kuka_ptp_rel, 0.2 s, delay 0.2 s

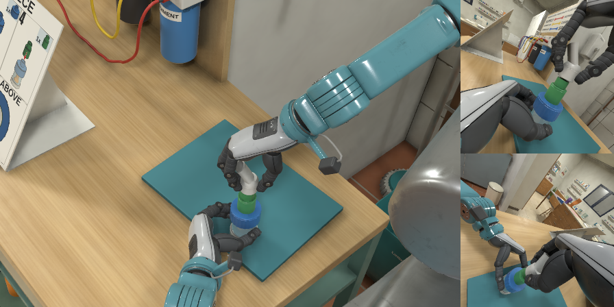R joints 124 28 -113 120 -109 46 -122, 451 -12 146, 0 0 -100, 71 71 0, 21, tips 15 27 124, 21 62 125, 4 64 125. L joints 22 31 -44 115 34 -27 76, 452 -14 39, 0 -94 -34, -100 0 0, 35, tips 17 -19 125, 22 -69 125, 4 -71 125. Torso joints 263. Base. Camera -41 491 993, 49 -45 -74, -61 -79 8

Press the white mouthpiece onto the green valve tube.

R: PTP_REL {A1 -0.39, A2 -0.05, A3 -0.14, A4 0.14, A5 -0.76, A6 -0.01, A7 0.49}
R: GRIP(6.2)
L: GRIP(20.0)
